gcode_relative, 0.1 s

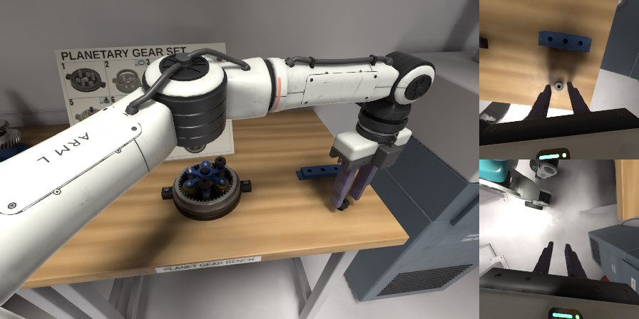R 302 -312 968, 0 0 -100, 99 10 0, 30. L 540 -57 890, 0 0 -100, 71 -71 0, 41. Base. Head 22 40. Camera 148 32 1273, 71 29 -65, 38 -93 0

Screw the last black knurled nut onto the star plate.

T2 G91 G1 X0.6 Y0.4 Z-5.3
